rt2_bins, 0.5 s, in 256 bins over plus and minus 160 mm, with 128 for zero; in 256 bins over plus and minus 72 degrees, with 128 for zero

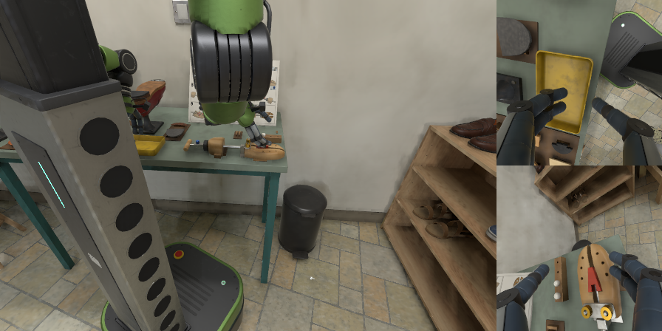R 394 -175 905, 59 -43 -68, -81 -35 -48, 88, tips 0 -54 146, 12 51 147, -12 52 147. L 147 220 882, 15 8 -98, -85 -50 -17, 36, tips 0 27 145, 12 -25 146, -12 -26 146. Base. Camera -292 -503 1265, 72 42 -56, 52 -86 2

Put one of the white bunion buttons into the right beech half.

0 150 151 129 145 147 110 162 128 142 115 128 113 115 128 113 115 128 128 128 128 128 128 183 128 128 128 128 128 128 128 128 128 128 128 128
